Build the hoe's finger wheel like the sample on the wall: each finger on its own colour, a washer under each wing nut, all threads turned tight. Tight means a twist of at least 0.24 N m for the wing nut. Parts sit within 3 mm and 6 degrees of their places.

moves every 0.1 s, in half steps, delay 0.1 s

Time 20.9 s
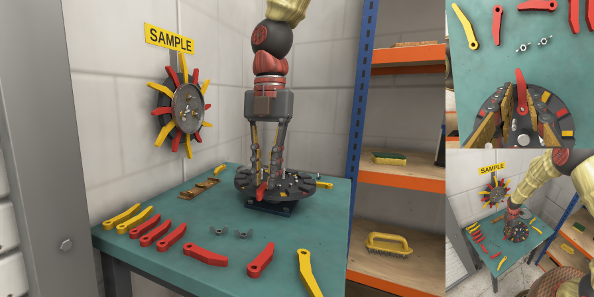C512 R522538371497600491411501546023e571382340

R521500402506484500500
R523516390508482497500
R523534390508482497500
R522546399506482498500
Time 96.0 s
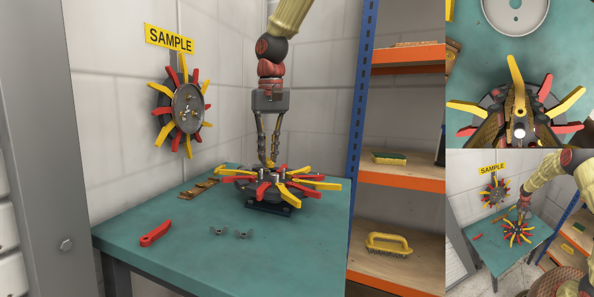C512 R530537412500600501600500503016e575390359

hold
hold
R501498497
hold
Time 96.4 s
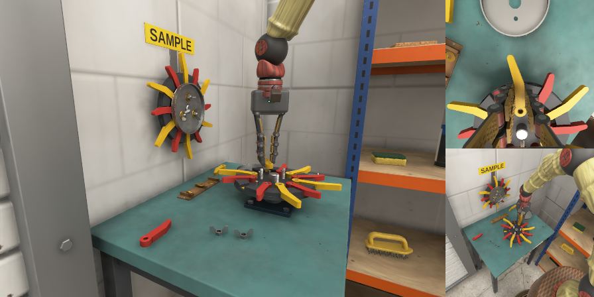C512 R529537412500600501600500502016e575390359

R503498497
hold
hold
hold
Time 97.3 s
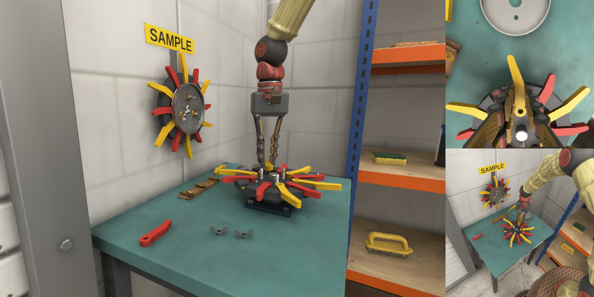C512 R529539412500600501600500503016e575391359

R501502497
R501502497
R501502497
R501502497
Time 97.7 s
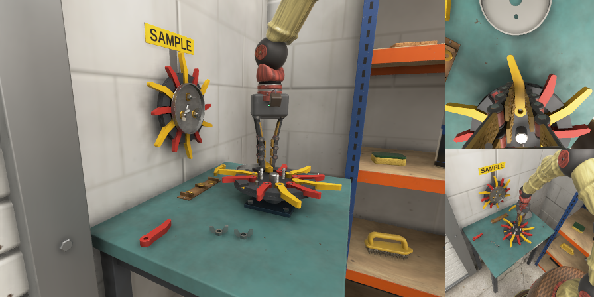C512 R529540412500600501600500503016e575392359

R501500497
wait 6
R501496497500500500510
R501496497500500500507e492498507
Re492498507
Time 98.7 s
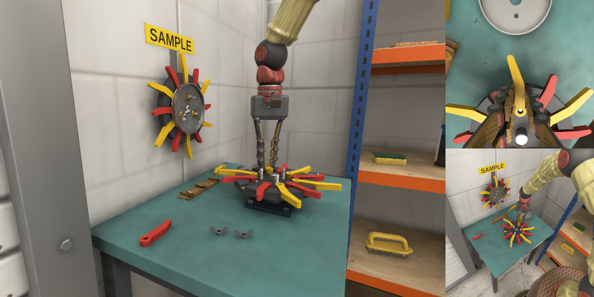C512 R530541412500600501600500503016e574392360

R501496497
hold
hold
R502492499
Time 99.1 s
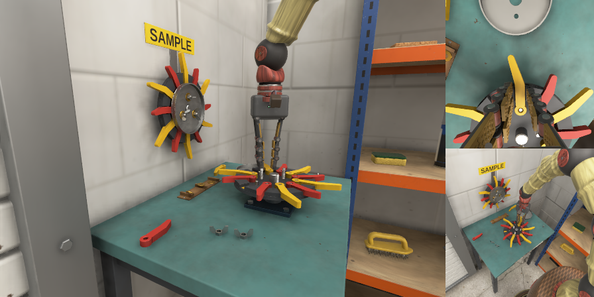C512 R529541412500600501600500503023e574392360

R503480503501502502500
R502474518501510504500
R499476540502520506500
R485482571503528508500
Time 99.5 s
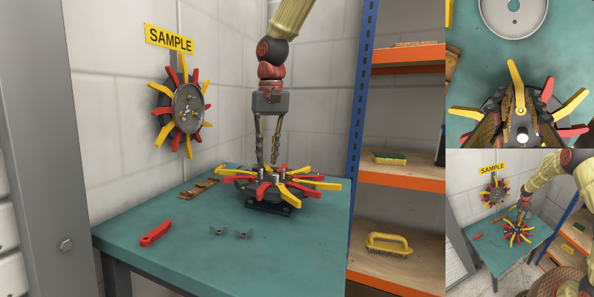C512 R530537417497600502600503495023e576391361

R465490599503534509500
R449500615504538511500
R440508618504538511500
R429518612503534509500
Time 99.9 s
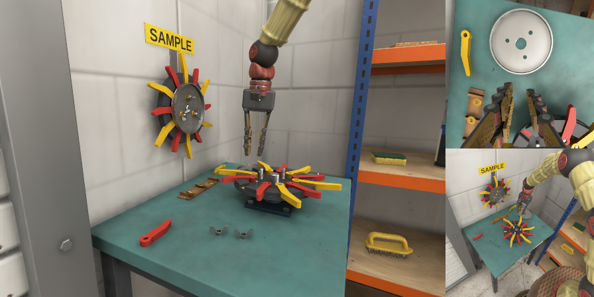C512 R520537440491600504595510469023e574402372

R419536600503526509500
R416550580505516507500
R422554557
R440540534503502503500
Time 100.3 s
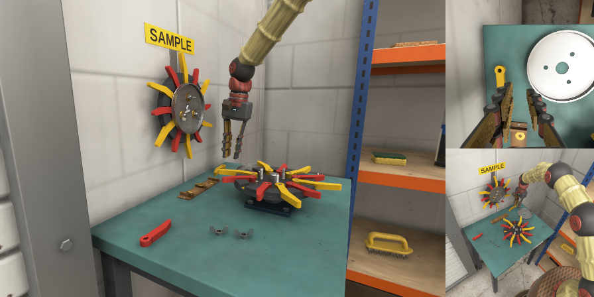C512 R501548460488599506589513457023e565425381

R465522514
R484506503
hold
hold
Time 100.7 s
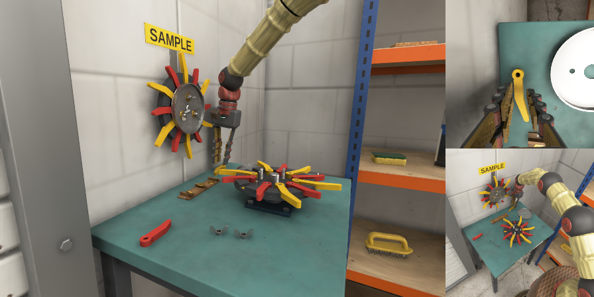C512 R497550461487599507589514457023e563432383

R499498498
R499502498503500501500
R499510498503500503500
R499514498504500505500
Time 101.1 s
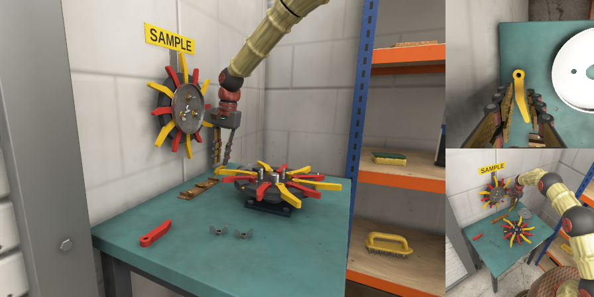C512 R497552462486599509589516457023e563432382

R501518497
R499518498
R499512498
R499504498501500502488
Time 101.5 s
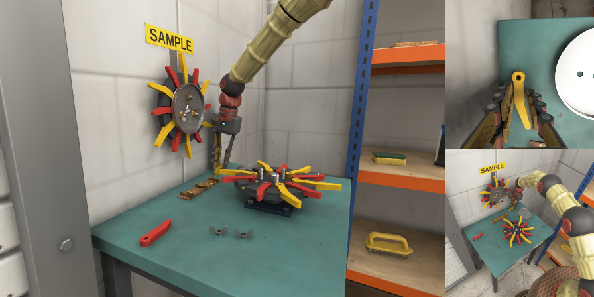C512 R497556462485598509589517457023e563435383

hold
hold
hold
hold
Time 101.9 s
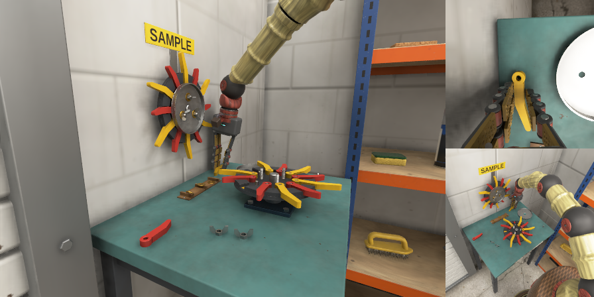C512 R497556462484598509589518457017e563435383

hold
hold
R501496497500500500493
R501494497
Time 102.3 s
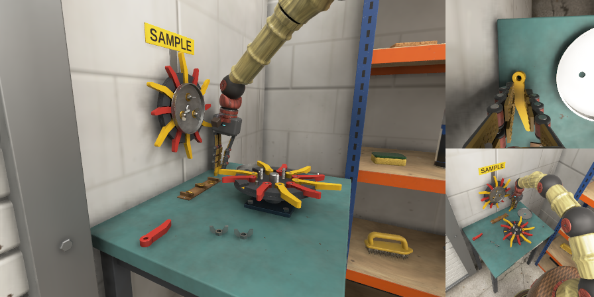C512 R496556462484598509589518457016e563435383

R504486494
R506474487500502500504
R512446468500506500500
R519426445500510500500
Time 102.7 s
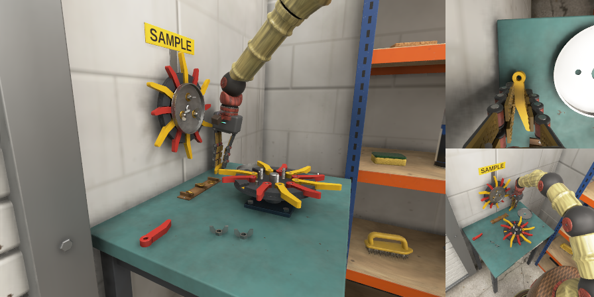C512 R498550458484598510587519455016e564428381

R524414417499514498500
R528424393497518497500
R526446381497522499500
R525470377497524499500
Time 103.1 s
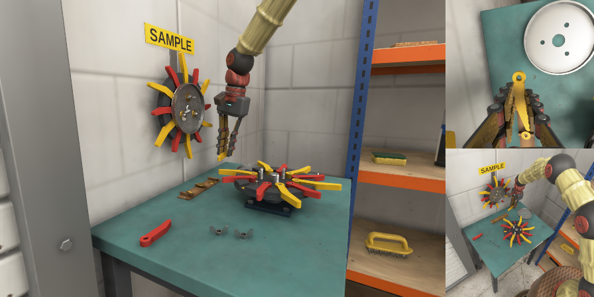C512 R503537439485598512581519445016e567404368

R522490376497526497500
R519496377497526499500
R519498377497524499500
R520496376499524498500
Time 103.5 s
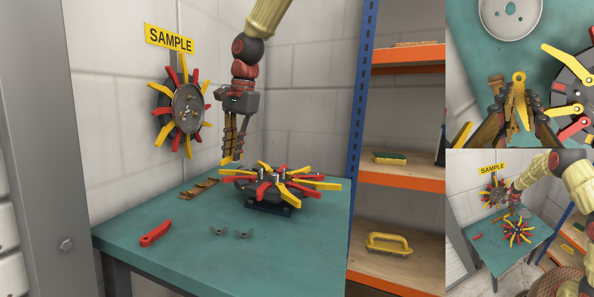C512 R507536413488598513569518430016e568392354

R521496378500524500500
R522498380500524500500
R519498392498522501500
R515498410498518501500
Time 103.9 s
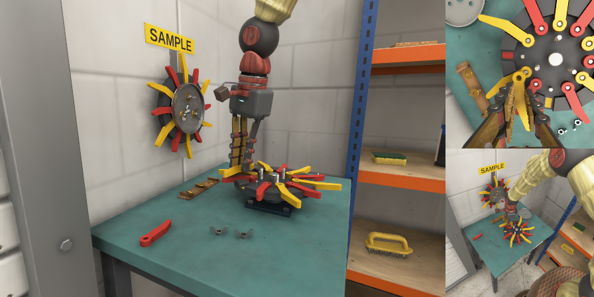C512 R512536386490598516555519419016e569384340

R509502442497512499500
R507506470497508499500
R503506490
hold
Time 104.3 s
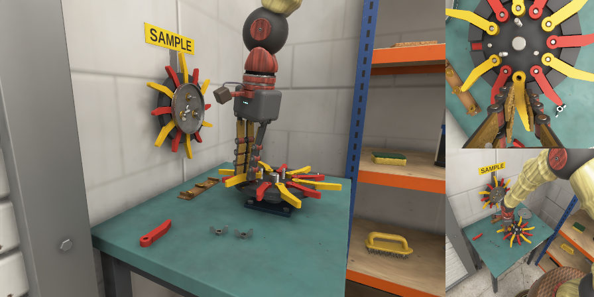C512 R512537380492598515551518416016e568384336

R502496499
hold
hold
hold
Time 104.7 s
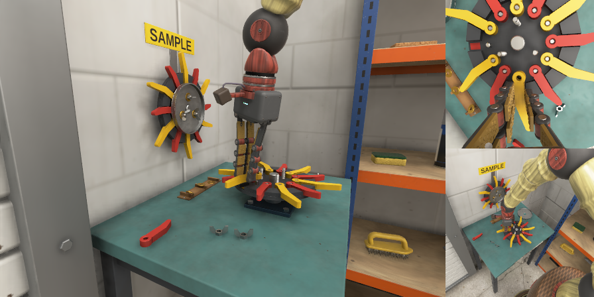C512 R512537379491598515551518416016e568383336

R503498501
R503498503
hold
hold
hold
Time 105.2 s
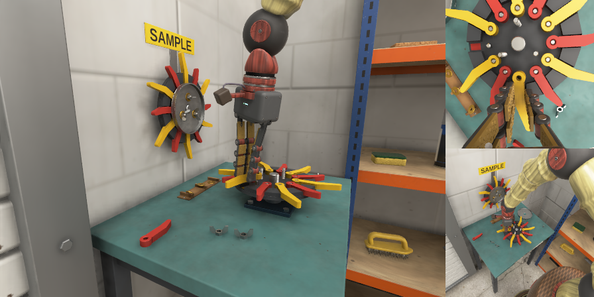C512 R513537380491598515551518416016e569384337

R502498499
R499504498
R499508498
R500506500
R502502499
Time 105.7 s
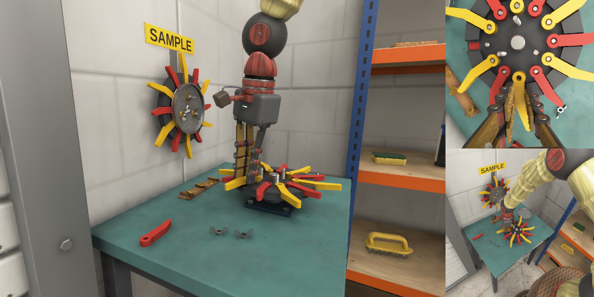C512 R512539380491598515551518416016e567385337

R502500499
R504502499
R502500499
hold
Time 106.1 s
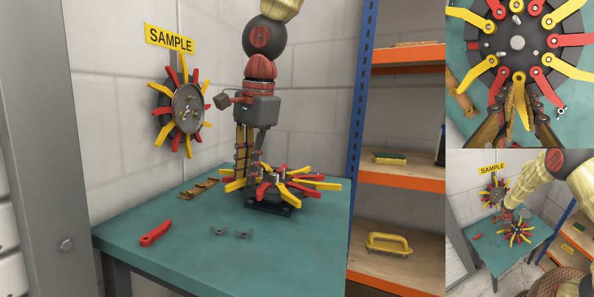C512 R512540380491598515551518416016e567385337

R500496500498500501500
hold
hold
R502496499501500502510
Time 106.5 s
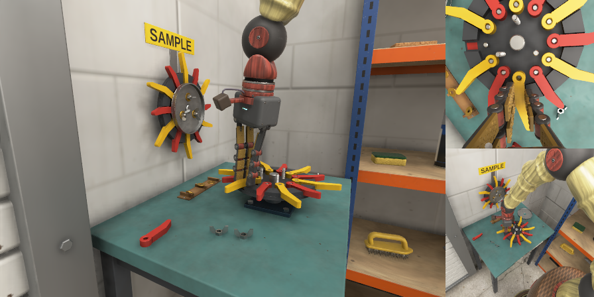C512 R512540380492599514551517416016e567385338

R502496499501500502507
hold
hold
hold
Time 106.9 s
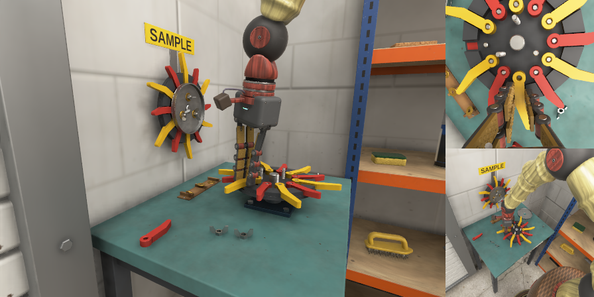C512 R512540380491598515551517416022e567385338

R502498499
R502496499
R496486495499496498500
R487476488499494498500
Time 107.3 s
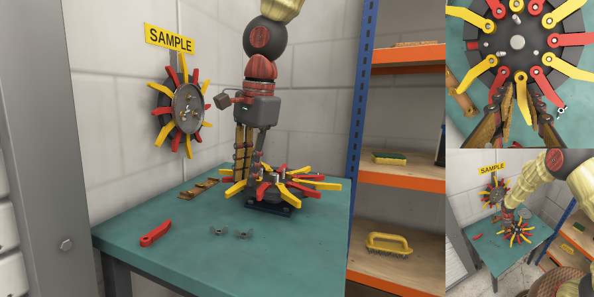C512 R512539380491599514552517416023e567385337

R462474475499486496500
R436482461495478493500
R408492449493470492500
R394504444493466492500
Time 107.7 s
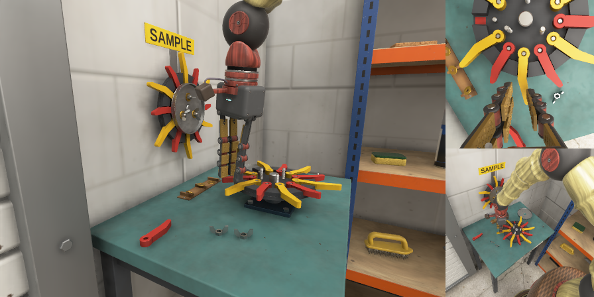C512 R499536372494599511564512424023e561386334

R389522441491462493500
R390542441491462493500
R403556447490466495500
R417558455490472497500
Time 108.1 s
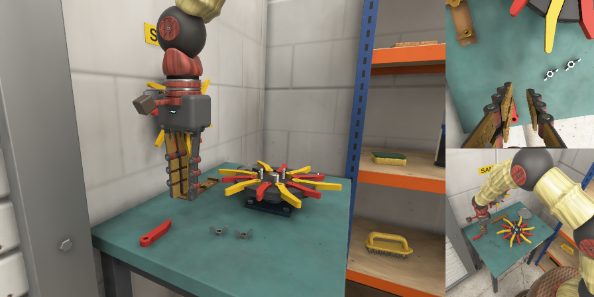C512 R475544360499600504583503444023e545400330

R445542470494480500500
R474522486496490501500
R494506496499496503500
hold
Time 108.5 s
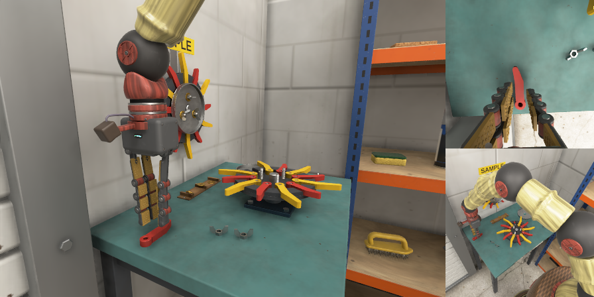C512 R467551355500600501588500452023e539409330

hold
hold
R501498502
hold
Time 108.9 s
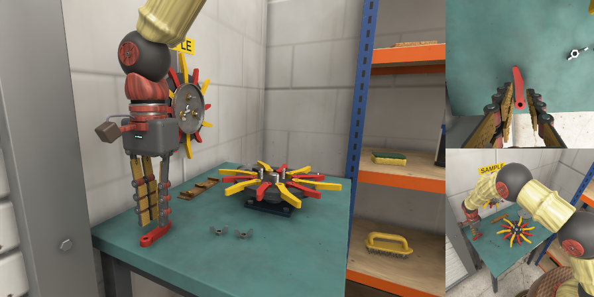C512 R467551355499600501588501452023e539409330

R503496503
R503496503
hold
hold
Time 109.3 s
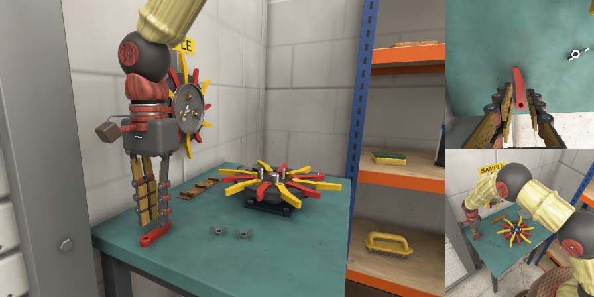C512 R467551356499600501588501452023e539409330

R503500501
R503506501
R503516501
R504522499
R504518499
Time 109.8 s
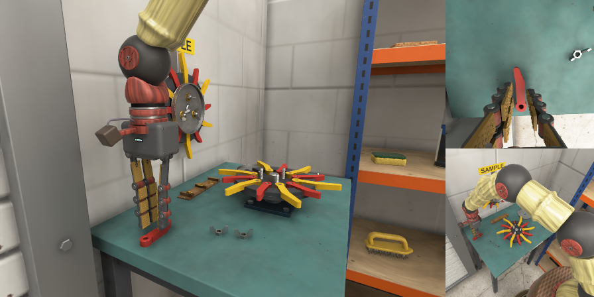C512 R467554356500600501588501452023e538411330

R502510499500500500488
R503502501
hold
hold
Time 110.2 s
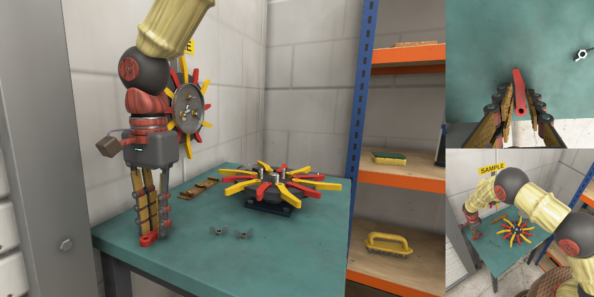C512 R467556356500600501588501452023e537413330

hold
hold
hold
R503496501501500502494
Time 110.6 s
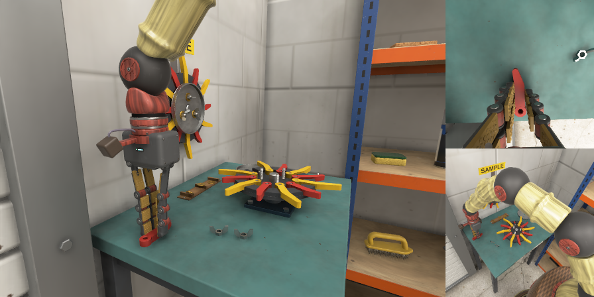C512 R467556356500600501588501452016e537413330

R503494501
R508484506500496500500
R518470515500490500500
R539444539500480500500
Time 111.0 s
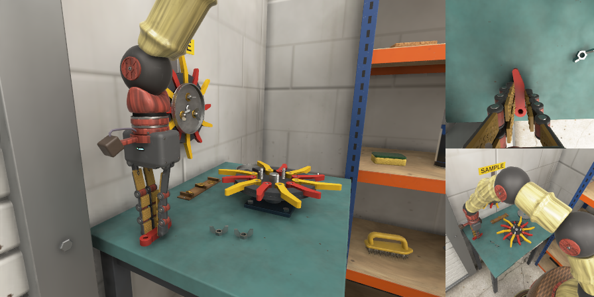C512 R468555357499600501589501454016e539410331

R562420561499468498500
R579406581497456499500
R589408590499450498500
R592422595499448498500
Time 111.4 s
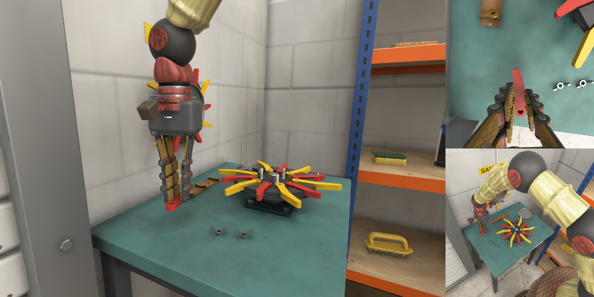C512 R483536373498600500599502483016e552395337

R592440593501448497500
R592468593501448497500
R592488595501448497500
R592502593499448498500
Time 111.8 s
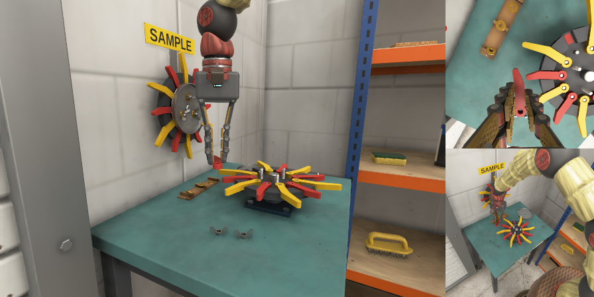C512 R500529390499600500599501517016e564388346

R588508588502452499500
R574524572502460499500
R554536551502470499500
R531534527502482499500
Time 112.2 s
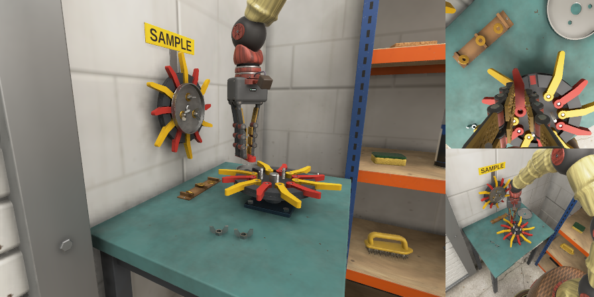C512 R518534408499600500587501549016e570390356

R512522509
hold
R501498497
R501496497
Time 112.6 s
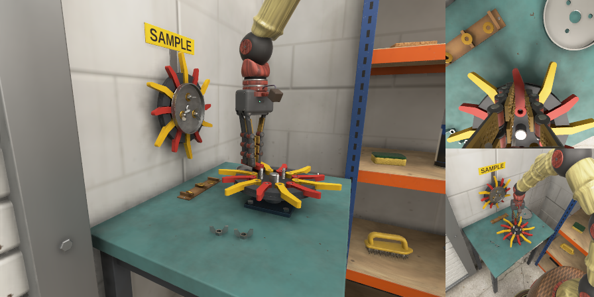C512 R519537410499600501586500552016e570392357

R502498499500500500500
hold
R499500498
R501504496500498500500
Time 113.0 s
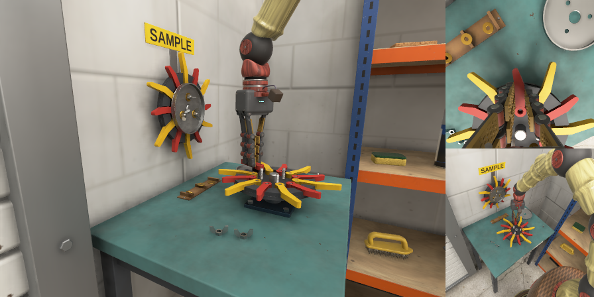C512 R519537410499600501586500552016e570393358

R501504496
R501504497
R501504497
R501504497
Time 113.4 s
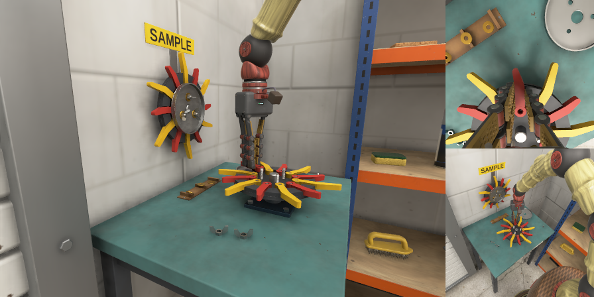C512 R519539410500600500585500553016e570394358

R502506499
R502506499
R502506499
hold
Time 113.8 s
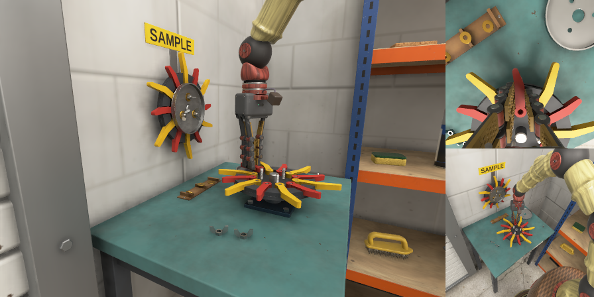C512 R519540410500600500585500552016e569394358

hold
hold
R502496499
R502492499
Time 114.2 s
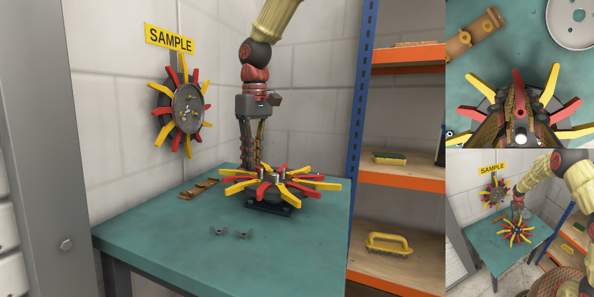C512 R519540410500600500585500553016e569394358

R502486499
R501484497
hold
hold
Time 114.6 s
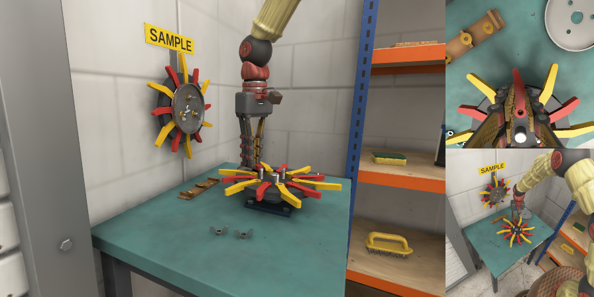C512 R519538410499600501585500553016e570393358

R501496497
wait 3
R502496495
R502496493
hold
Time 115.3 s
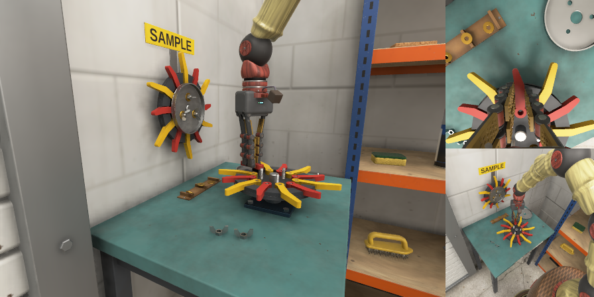C512 R519538410499600501585500553016e570393357

R501496496
hold
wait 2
R503498497500502500500
R503500497500504500500
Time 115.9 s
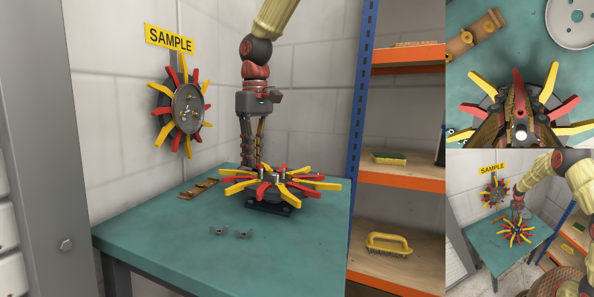C512 R519538409499600501585500553016e570393357

R503502497
R501502497
R501502497
R501502497
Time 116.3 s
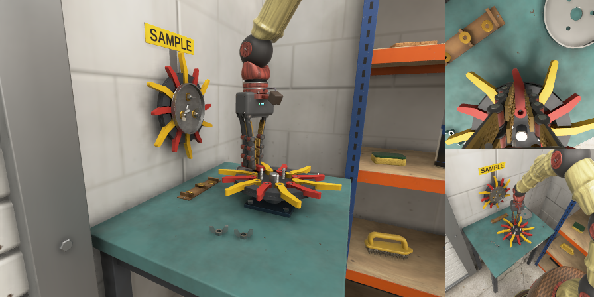C512 R519539409500600500586500551016e570393358

R501504497
hold
R502502495
hold
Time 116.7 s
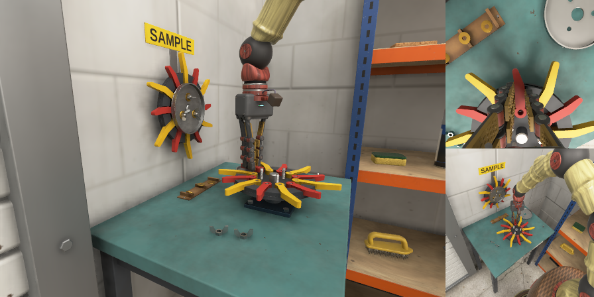C512 R519540409499600501586500551016e569394358

R502498495
hold
R502498495500502500510
R502498495500502500507
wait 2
